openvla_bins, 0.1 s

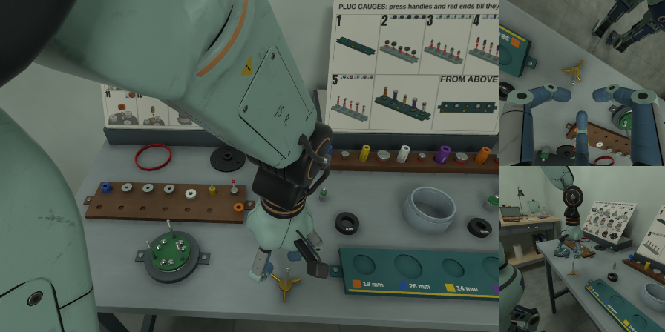R 44 153 537, 0 70 71, -100 -3 3, 36, tips 0 -26 133, 22 13 133, -22 13 133. Base. Camera 1467, -2 -69 -72

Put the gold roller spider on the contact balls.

132 130 128 129 127 126 64 128 128 128 128 128 128 128 128 128 128 128 128
